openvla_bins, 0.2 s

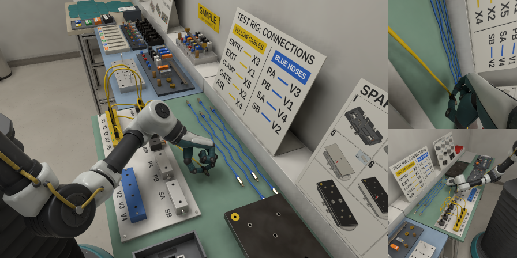R 34 127 778, 26 96 10, 87 -27 41, 2, tips 18 34 106, 18 58 108, 7 45 63, -10 43 56, -22 41 51. Base. Camera 1480, 0 -77 -64

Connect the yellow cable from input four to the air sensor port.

127 111 124 137 113 141 1 128 128 128 128 128 128 128 128 128 128 128 128 128 128 128 128 128 128
